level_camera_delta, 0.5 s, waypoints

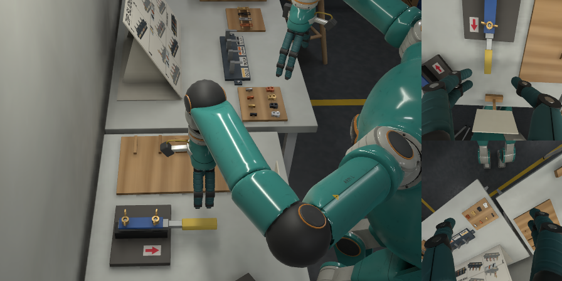R 232 730 1063, 0 100 0, -47 0 -88, 126, tips 0 -75 146, 12 74 147, -12 74 147. L 8 815 706, 0 100 0, -6 0 100, 69, tips 0 44 146, 12 -42 147, -12 -42 147. Camera 971, 2 69 72, 100 -3 0

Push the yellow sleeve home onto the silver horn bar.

R500500500 L506454512500500500516t500508500i500492500m500492500
